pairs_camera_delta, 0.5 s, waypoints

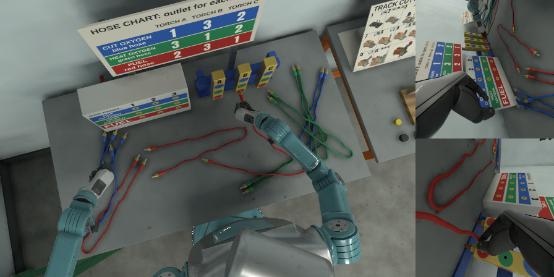R 143 -138 1244, 2 -61 79, -100 -4 -1, 0, tips 14 39 124, 17 52 126, 6 45 62. L -359 104 1016, -44 -31 84, -73 68 -13, 9, tips 15 -30 124, 15 -64 125, 6 -44 74. Base. Camera 1274, 0 -19 -98

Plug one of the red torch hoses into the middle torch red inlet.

R: position x=-2 y=-8 z=+1 rotation rx=+0.3 ry=+0.0 rz=+0.1 thumb thumb_x=+6 thumb_y=+32 thumb_z=-16 index index_x=+7 index_y=-33 index_z=-19 middle middle_x=+0 middle_y=+0 middle_z=+1 | L: position x=+0 y=-1 z=+1 thumb thumb_x=+0 thumb_y=+0 thumb_z=+0 index index_x=+0 index_y=+0 index_z=+0 middle middle_x=+0 middle_y=+0 middle_z=+0 | base forward=+0 left=+0 turn_left=+0.0
